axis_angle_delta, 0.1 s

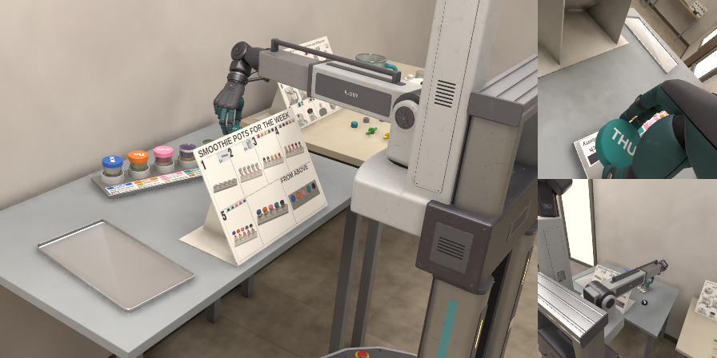R 667 -13 135, -1 0 -100, -24 97 0, 52, tips 15 13 122, 24 79 123, 6 79 123, -8 28 64, -17 31 56. Base. Camera -546 1528 914, 51 -74 -44, -80 -59 6

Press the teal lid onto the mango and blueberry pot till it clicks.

position: 2.6 2.9 0.2; rotation: -0.21 -0.70 0.69 0.7; gripper: 3.7; thumb: 0.1 2.1 -0.4; index: -0.1 -1.2 -0.1; middle: 0.0 -1.3 -0.3; ring: 0.0 0.0 -0.2; little: 0.1 0.0 0.1
base: 0.0 0.0 0.0
